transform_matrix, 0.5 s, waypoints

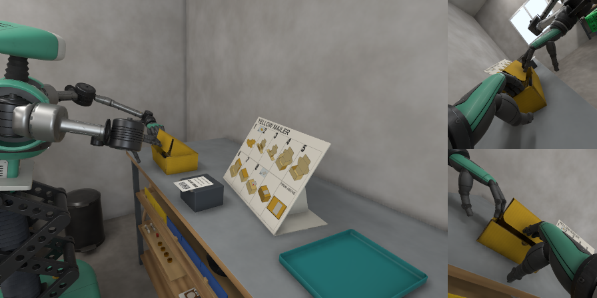R 503 10 854, 60 -5 -80, 80 -6 60, 96, tips 15 -12 123, 21 105 124, 4 106 125, -12 107 122, -28 103 103. L 583 135 853, -1 -57 -82, 4 82 -57, 57, tips 15 -11 125, 21 -83 126, 4 -83 125, -13 -83 122, -27 -83 111. Base. Camera 162 -1105 1224, 54 79 -29, 83 -55 4
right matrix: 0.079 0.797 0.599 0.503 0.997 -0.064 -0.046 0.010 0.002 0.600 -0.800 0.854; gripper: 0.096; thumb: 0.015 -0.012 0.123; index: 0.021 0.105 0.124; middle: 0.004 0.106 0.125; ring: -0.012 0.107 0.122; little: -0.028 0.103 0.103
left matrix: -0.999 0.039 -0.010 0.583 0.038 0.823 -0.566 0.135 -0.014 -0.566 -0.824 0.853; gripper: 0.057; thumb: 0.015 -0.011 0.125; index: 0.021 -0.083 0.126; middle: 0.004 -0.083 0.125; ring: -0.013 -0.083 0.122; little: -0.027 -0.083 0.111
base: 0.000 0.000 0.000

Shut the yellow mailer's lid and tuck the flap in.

right matrix: 0.079 0.801 0.593 0.504 0.997 -0.064 -0.045 0.010 0.002 0.595 -0.804 0.844; middle: 0.004 0.107 0.126; little: -0.028 0.104 0.102
left matrix: -0.999 0.031 -0.014 0.584 0.034 0.839 -0.543 0.136 -0.005 -0.543 -0.840 0.842; gripper: 0.042; middle: 0.004 -0.070 0.123; little: -0.028 -0.085 0.110
